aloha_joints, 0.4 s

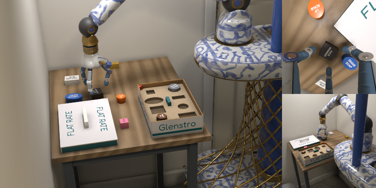R joints 13 64 24 69 -26 53 4, 644 3 54, 0 1 -100, 98 18 0, 79, tips 0 -47 147, 41 24 146, -41 23 146. Torso joints 595. Base. Camera 716 1692 959, -13 -86 -50, -98 18 -5
[0.224, 1.110, 0.413, 1.202, -0.458, 0.919, 0.078, 0.55, 0.000, -0.047, 0.147, 0.041, 0.024, 0.146, -0.041, 0.023, 0.146, 0.595, 0.000, 0.000, 0.000]

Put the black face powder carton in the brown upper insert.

[0.212, 1.154, 0.397, 1.188, -0.469, 0.886, 0.080, 0.49, 0.000, -0.042, 0.147, 0.037, 0.021, 0.146, -0.037, 0.021, 0.146, 0.595, 0.000, 0.000, 0.000]
